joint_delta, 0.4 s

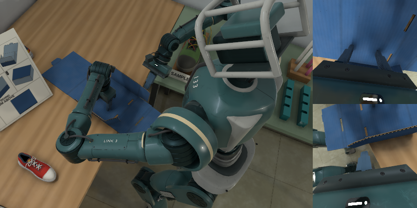R joints 76 50 -101 121 84 -44 -25, 350 -62 844, -1 56 -83, 100 3 0, 0. L joints 64 33 -80 99 68 -89 -25, 443 119 815, 0 0 -100, -100 -2 0, 65. Torso joints 374. Base. Camera -32 585 1838, 25 -50 -83, -78 -61 13

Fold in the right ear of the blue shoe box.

R505452483517432448599500 L496499497498497505499501 B500500500
